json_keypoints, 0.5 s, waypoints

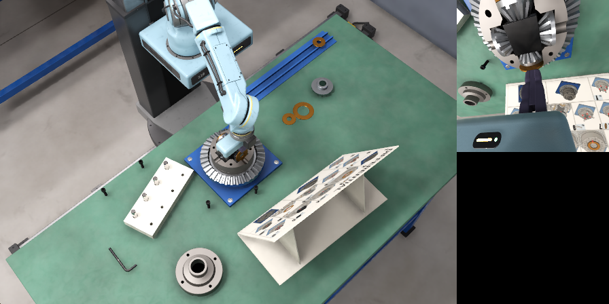R 602 -221 145, 0 0 -100, 1 100 0, 0. Base. Camera 1175 -712 1453, -39 30 -87, 66 75 -4
{"arm": {"points": [602.8, -221.4, 264.5, 602.3, -231.0, 144.5, 602.5, -211.0, 144.5]}, "base": [0.0, 0.0, 0.000]}

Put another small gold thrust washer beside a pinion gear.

{"arm": {"points": [604.8, -224.9, 265.2, 604.3, -234.7, 145.2, 604.5, -214.6, 145.3]}}
